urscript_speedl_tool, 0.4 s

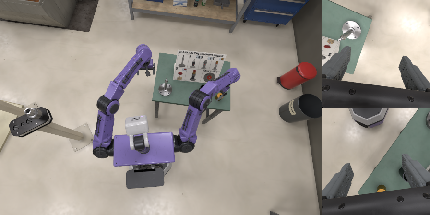R 418 1097 455, -29 93 -23, -61 0 79, 94. L -68 972 551, 0 100 0, -100 0 -7, 94. Base. Camera 1448, 3 95 30, 100 -3 0

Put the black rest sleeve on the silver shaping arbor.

speedl(in_tool([-0.130, 0.055, 0.114, -0.56, 0.47, 0.97]), a=5) # right
rq_move(0) # right
speedl(in_tool([0.000, 0.000, 0.000, 0.00, 0.00, 0.00]), a=5) # left
rq_move(0) # left
set_base([0.000, 0.000, 0.000])
